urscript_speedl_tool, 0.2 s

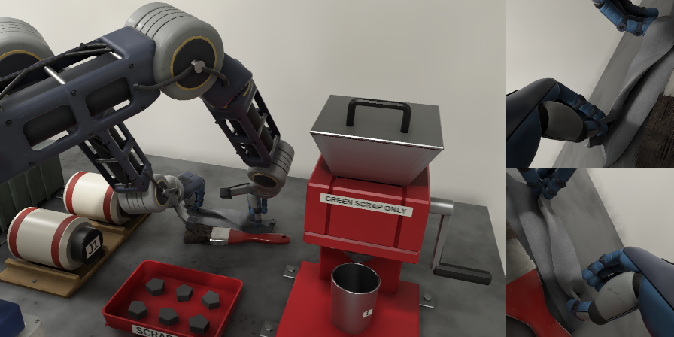R 12 551 861, 1 100 4, -13 -3 99, 32, tips 13 17 104, 17 62 105, 3 62 105, -10 62 102. L -122 545 907, 6 87 48, -46 45 -76, 0, tips 12 -32 105, 18 -42 105, 3 -41 107, -10 -38 103. Camera 580, 0 45 89, 100 -1 0

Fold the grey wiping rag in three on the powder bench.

speedl(in_tool([0.018, -0.017, -0.006, 0.24, 0.06, 0.06]), a=5) # right
rq_move(154) # right
set_thumb([0.000, 0.000, 0.000]) # right
set_index([0.000, 0.000, 0.000]) # right
set_middle([0.000, 0.000, 0.000]) # right
set_ring([0.000, 0.000, 0.000]) # right
speedl(in_tool([0.000, 0.000, 0.000, 0.00, 0.00, 0.00]), a=5) # left
rq_move(254) # left
set_thumb([0.000, 0.000, 0.000]) # left
set_index([0.000, 0.000, 0.000]) # left
set_middle([0.000, 0.000, 0.000]) # left
set_ring([0.000, 0.000, 0.000]) # left
